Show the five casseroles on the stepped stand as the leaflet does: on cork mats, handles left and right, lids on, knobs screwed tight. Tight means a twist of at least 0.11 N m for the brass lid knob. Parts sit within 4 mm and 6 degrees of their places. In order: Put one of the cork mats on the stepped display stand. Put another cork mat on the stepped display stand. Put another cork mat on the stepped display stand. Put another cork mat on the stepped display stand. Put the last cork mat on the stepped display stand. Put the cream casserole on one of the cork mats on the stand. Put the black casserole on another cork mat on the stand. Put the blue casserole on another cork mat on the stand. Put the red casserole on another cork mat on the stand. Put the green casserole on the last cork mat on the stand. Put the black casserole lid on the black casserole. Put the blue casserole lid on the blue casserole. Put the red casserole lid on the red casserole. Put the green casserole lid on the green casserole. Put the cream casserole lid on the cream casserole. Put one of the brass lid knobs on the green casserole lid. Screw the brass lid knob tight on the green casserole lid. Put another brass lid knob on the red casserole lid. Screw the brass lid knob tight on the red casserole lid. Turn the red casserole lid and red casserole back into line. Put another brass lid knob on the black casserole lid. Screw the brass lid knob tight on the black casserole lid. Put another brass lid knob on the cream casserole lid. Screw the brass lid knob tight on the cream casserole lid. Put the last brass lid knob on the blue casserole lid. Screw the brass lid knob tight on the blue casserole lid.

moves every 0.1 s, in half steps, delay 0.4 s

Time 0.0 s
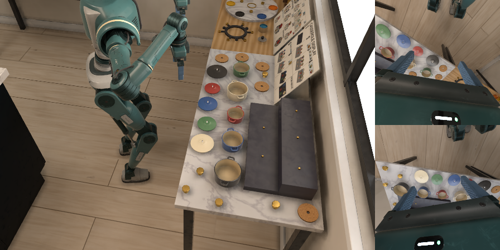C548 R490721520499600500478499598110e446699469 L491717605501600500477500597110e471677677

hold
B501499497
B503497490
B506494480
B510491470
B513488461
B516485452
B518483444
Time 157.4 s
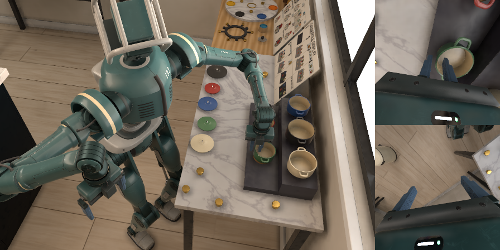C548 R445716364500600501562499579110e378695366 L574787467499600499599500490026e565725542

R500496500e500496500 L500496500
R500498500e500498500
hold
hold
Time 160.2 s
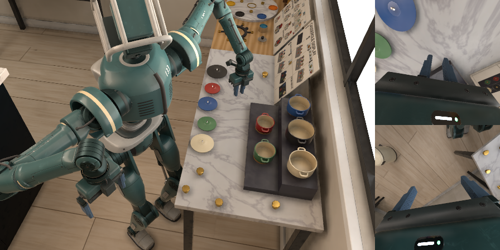C548 R445714364500600501562499579110e378693366 L563785554500600499585500552026e524676587

L470508590500474500500
L471508588500472500500
L471508586500474500500
L469508588500474500500
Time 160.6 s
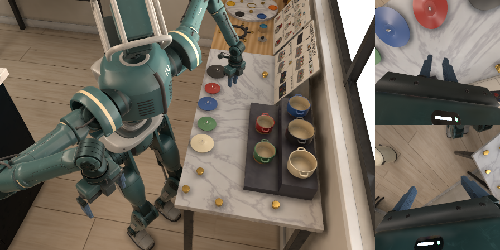C548 R445714365500600501562499579110e378693367 L556786573500600499573500569026e517670588

L469510584500472502500
L471512586502472502500
L473518587502474500500
L474526581500476500500
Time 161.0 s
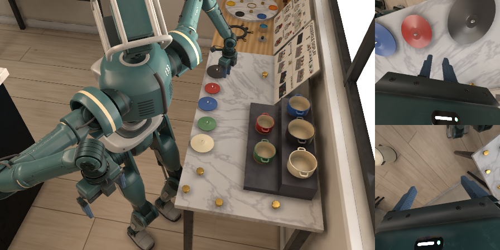C548 R445714364500600501562499579110e378693367 L550788593501600499557501582026e509670590

L482542560500482500500
L490554533502490500500
L498552514
L499540504
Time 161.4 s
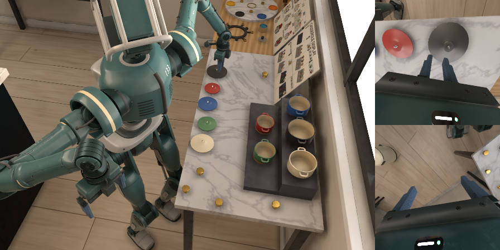C548 R445714364500600501562499579110e378692367 L544792611500600499539501592026e503676593

L500528500
L500532500
hold
L500534500500500500500
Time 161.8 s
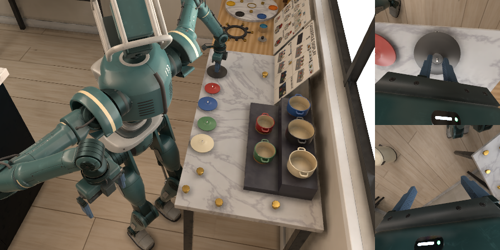C548 R445714364500600501562499579110e378692367 L542801618500600499533501594026e504686595

hold
hold
L498536500
L496538497
hold
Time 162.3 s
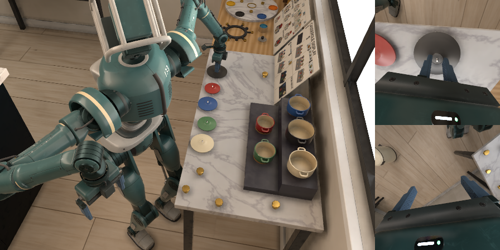C548 R444714364500600501562499579110e378692367 L542801618501600499533500595026e504687595

hold
L496538497500500502474
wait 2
L505510507498500500500
L503510505498500502508
hold
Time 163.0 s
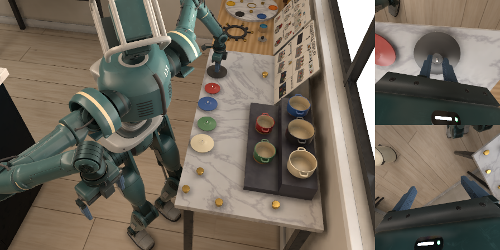C548 R444714363500600501562499579110e378692367 L542801618501600499532501595023e504687595

hold
L501510496500500500500
L501510496500500500503
L500506498
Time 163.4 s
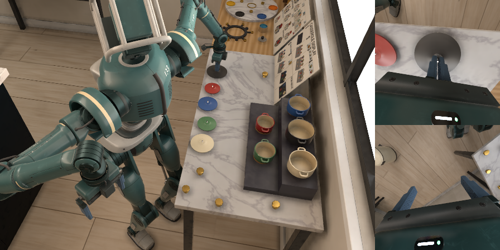C548 R445714364500600501562499579110e378693367 L542801618500600499532501595010e504686595

L501504496
L500502498
hold
L502502498
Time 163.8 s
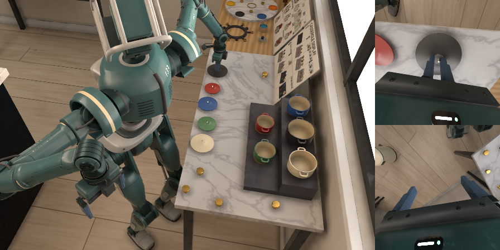C548 R445714364500600501562499579110e378693367 L542801619501600500532500595016e504686595

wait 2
L502500498
L502496500
L500492502
L500492502
hold
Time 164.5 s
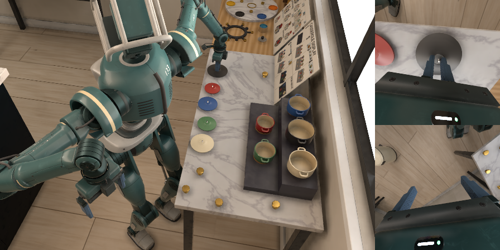C548 R445714364500600501562499579110e378693367 L542801619500600499532501595016e504686595

hold
hold
hold
hold
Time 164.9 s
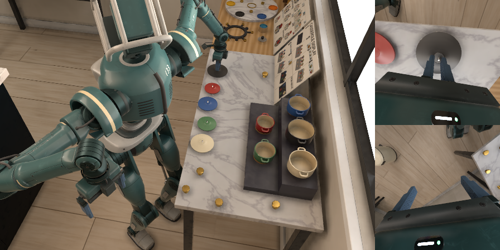C548 R445714364500600501562499579110e378693367 L543799619500600499532501595016e503685595

L500504502
L498506502
L498506502
L500504502
L500502502
hold
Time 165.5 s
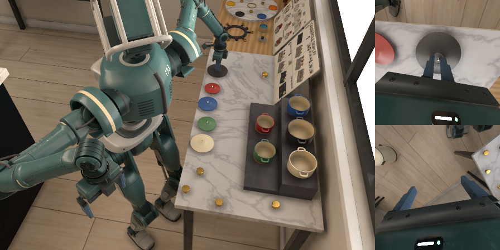C548 R445714364500600501562499579110e378693367 L542800619500600499532501595016e503685595

hold
hold
L500500500500500500484
hold
hold
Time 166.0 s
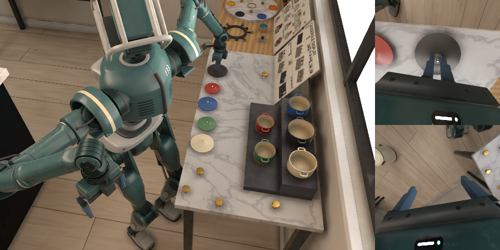C548 R445714364500600501562499579110e378692367 L542801619500600499532501595016e503686595

hold
hold
hold
hold
hold
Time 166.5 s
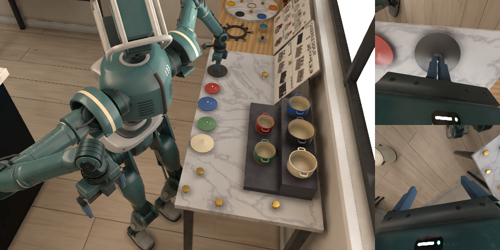C548 R445714364500600501562499579110e378692367 L542800619500600499532501595005e503686595

L500492500
L500482498
L505470493
L513464484
L521462469500498500500
L526464456
L532466443500498500500
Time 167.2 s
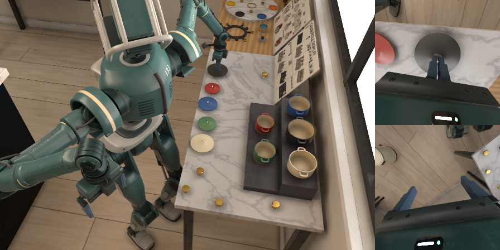C548 R445714365500600501562500579110e378693367 L542798619500600499532501595005e503685595

L540466434500496500500
L544464430
L544462432500498500500
L544464432498498500500
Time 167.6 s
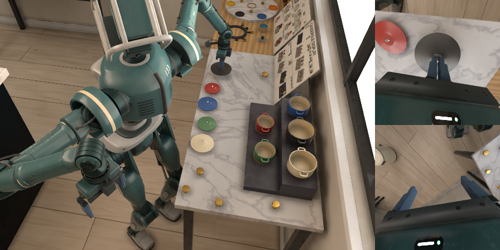C548 R445714365500600501562500579110e378693367 L547791611500600499531501595005e504678594

L544466432498496500500
L546464433
L544464430500498500500
L542466432500496500500
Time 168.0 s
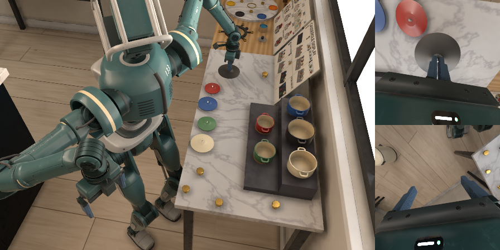C548 R445714365500600501562500579110e378693367 L557783596500600500529500596005e510670590

L542468432
L546470431
L549474427500496500500
L549474427
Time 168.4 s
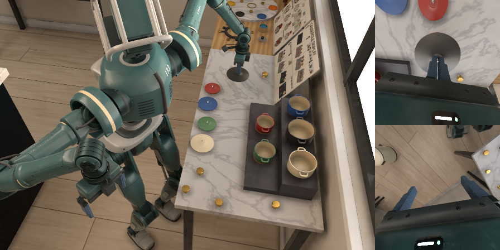C548 R445714364500600501562500579110e378693367 L567776581500600499526501596005e515666587

L548476431498496498500
L550478431498496498500
L553480428500496500500
L553480430500496500500
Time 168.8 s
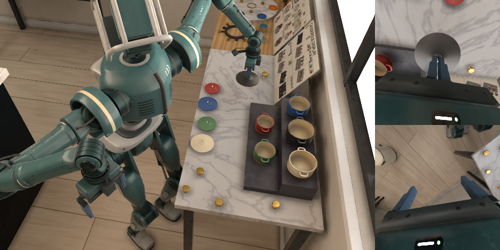C548 R445714365500600501562500579110e378692367 L577770566500600500524500597005e521667585

L552480434
L552480432498496500500
L551480429
L551482429500496498500
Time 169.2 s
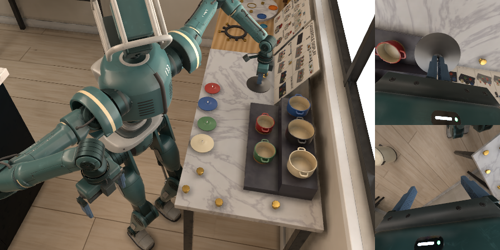C548 R445714364500600501562499579110e378692367 L588766551500600500521500598005e530673584

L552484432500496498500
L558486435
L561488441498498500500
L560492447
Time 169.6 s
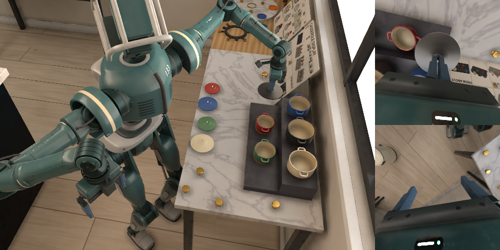C548 R445714364500600501562499579110e378692367 L600762536500600499518501598005e540686581

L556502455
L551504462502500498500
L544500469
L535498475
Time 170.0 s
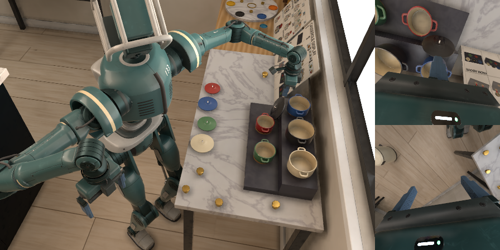C548 R445714364500600501562499579110e378692367 L612759522500600499516502599000e552707571

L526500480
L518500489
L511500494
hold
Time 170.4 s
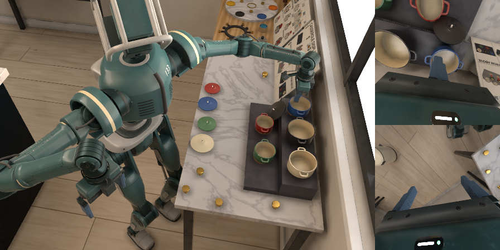C548 R445714364500600501562499579110e378692367 L623759514500600499516501599000e560717557

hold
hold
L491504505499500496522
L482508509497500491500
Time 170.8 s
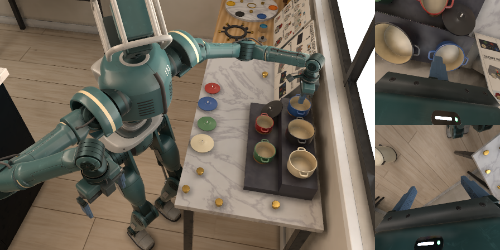C548 R445714364500600501562499579110e378692367 L626759512500600500516500599000e563717551

L469512517498500487500
L456516521497500483500e458468578
Re500498500 L442522529495500479500
L433530535496500475500
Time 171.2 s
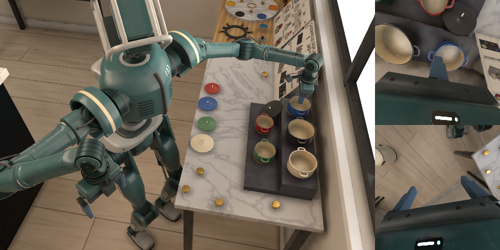C548 R445714364500600501562499579110e378692367 L625759512503600499516501599003e562718552

L439540534495500471500
L452544530494502466500
L463546528494502464500
L467542527492502466500e474444510
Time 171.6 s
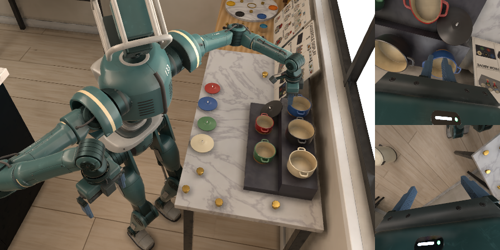C548 R445714365500600501562499579110e378692367 L615764518517598497516500599022e553711569

L470540521493502470500e482474509
L475534518494500475500
L477530514495500479500
L484520509495502483500
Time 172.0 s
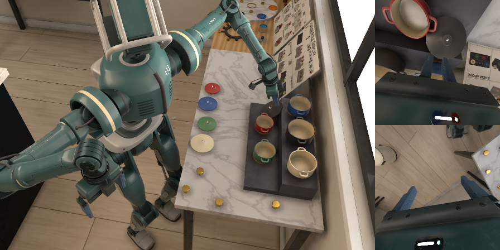C548 R445714364500600501562499579110e378692367 L604773525542591494517499599022e542686579

L491512507496502489500
L495504503499500494500
hold
hold
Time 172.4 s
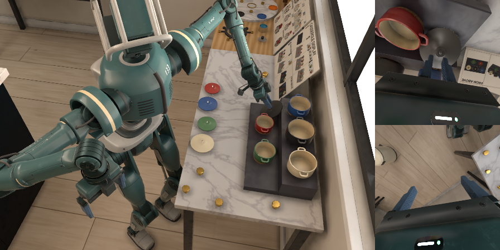C548 R445714364500600501562499579110e378691367 L599780528557581489518501598022e540683581

hold
hold
L504506501
L506510503
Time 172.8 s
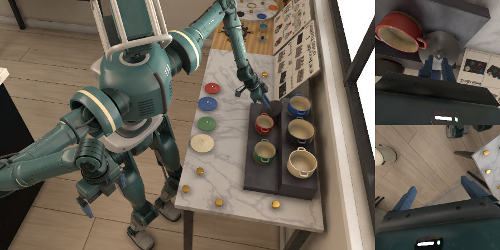C548 R445714364500600501562499579110e378691367 L598781529560579488518501598022e539684581

L508514503
L510516504
L510514502
L510512500
L507510497
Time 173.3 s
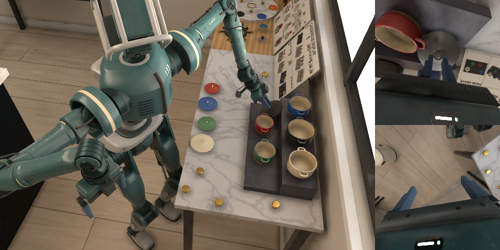C548 R445714364500600501562499579110e378691367 L599783529561579488518501598022e540685581

L504506499
hold
hold
hold
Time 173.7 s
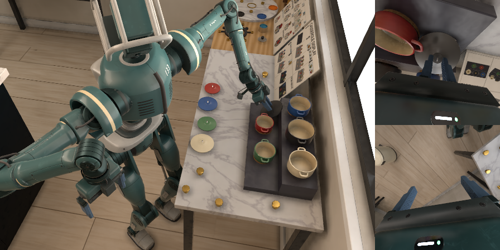C548 R445714364500600501562499579110e378691367 L601786529560579488518501598022e541688581

L502500500500500500478
hold
hold
L500502498
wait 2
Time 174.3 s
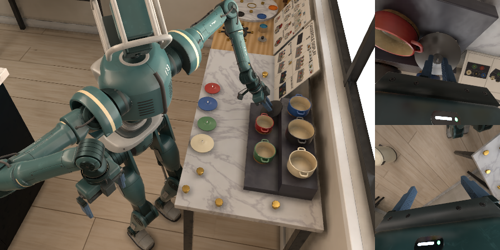C548 R445714364500600501562499579110e378691367 L601786529560579488518501598021e541688581

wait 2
L500498502
L499496504
L500492510
L501488516
L503490521
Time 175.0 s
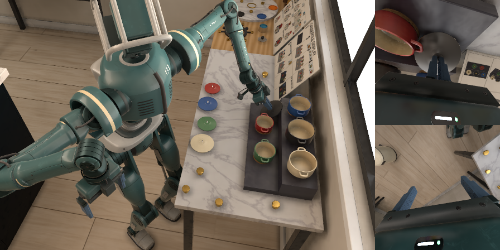C548 R445714364500600501562499579110e378691367 L601786529561579489518501598005e541688581

L502494525
L502494523
L501494518
L502496513
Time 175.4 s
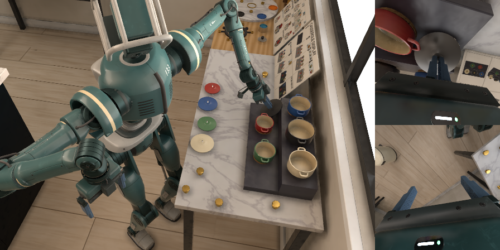C548 R445714364500600501562499579110e378692367 L601785532560579488518501598005e540686581

L501498506500500498500
hold
hold
hold
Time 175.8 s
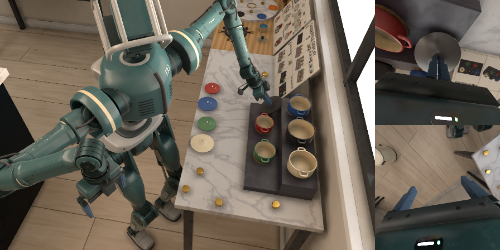C548 R445714365500600501562499579110e378692367 L602784536560579488518501598005e539683582

hold
L500496500500500502500
L498492502501500504500
L498490502503500507500
L498488500503500509500
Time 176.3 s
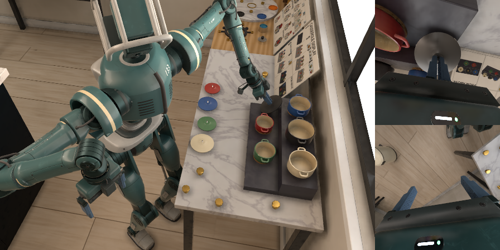C548 R445714364500600501562499579110e378691367 L602785537560579488518501598005e539683582

L498486502502500513500
L498482500502500514500
L496480499503500517500
L496478499505498519500
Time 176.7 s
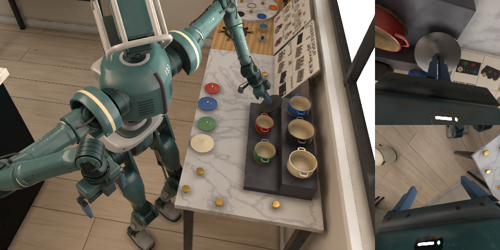C548 R445714364500600501562499579110e378691367 L601784537558581489518501598005e539682581

L498476500505498521500
L498476500503500521500
L496476499503500521500
L496476499503500521500
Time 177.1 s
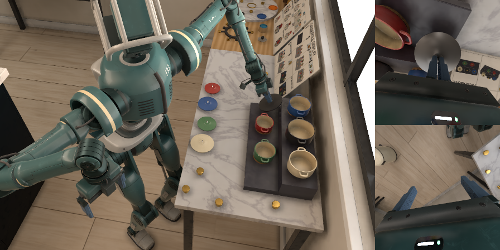C548 R445714365500600501562500579110e378691367 L601781537548587491518501598005e540676579

L494476499503500521500
L496476501505500521500
L496476499505498521500
L496478497503498521500
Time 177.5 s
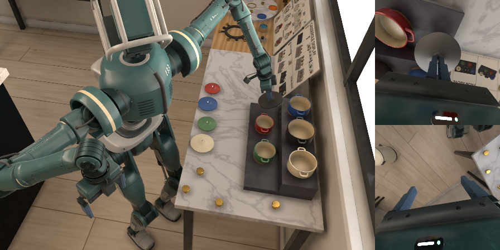C548 R445714364500600501562500579110e378691367 L600776537533594494517500599005e543669573

L496480499503500517500
L494482499502500514500
L496484499502500513500
L498486500502500511500
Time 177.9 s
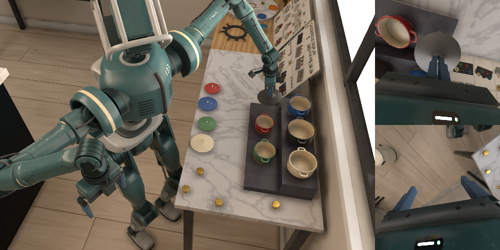C548 R445714365500600501562499579110e378691367 L599772537517599497516500599005e543669573

L498490500501500506500
L498492500499500504500
hold
hold
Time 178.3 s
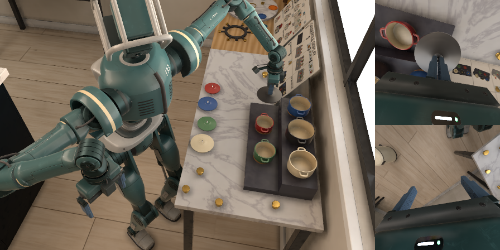C548 R445714364500600501562499579110e378691367 L598768537505600498516501599005e544671573

L500496500502500500500
hold
L500498500
hold
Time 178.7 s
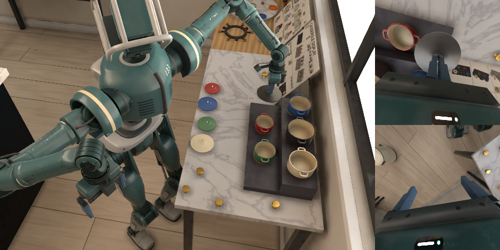C548 R445714364500600501562499579110e378691367 L598767537501600499516501599005e544672573

L501494496
L501490492
L502486488
L501484482
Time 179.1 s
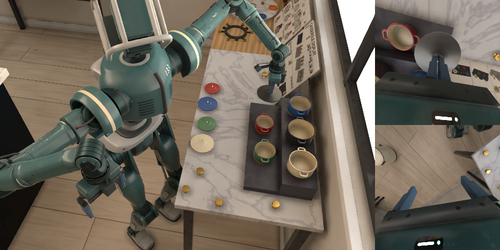C548 R445714364500600501562499579110e378691367 L598767537501600499516500599005e545672573

L502482478
L504480476e506494491
L507476473e508494489
L508474465e510498488
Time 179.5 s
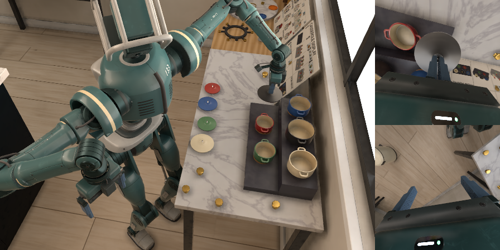C548 R445714364500600501562499579110e378691367 L598766536500600499516500599005e545672573

L511478459e517502485
Re500502500 L516482454e522502477
L518486454
L516492452
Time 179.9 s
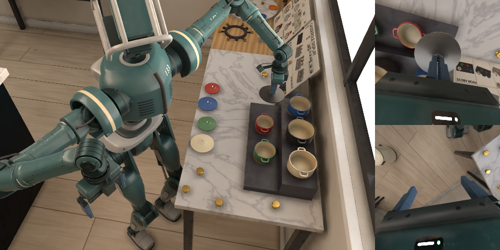C548 R445714364500600501562499579110e378692367 L599762530500600500516500599005e546671571

L517494450
L519498450
L520498453
L520498453
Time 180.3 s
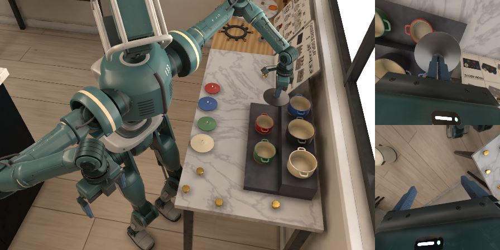C548 R445714365500600501562500579110e378692367 L603758521500600500516500599005e551671566

L523496451
L523496451
L522496453
L522496455
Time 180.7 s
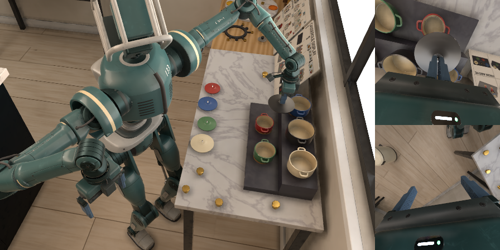C548 R445714364500600501562500579110e378692367 L607758510500600500516500599005e557669556

L524496455
L526498456
L528500456
L527500458
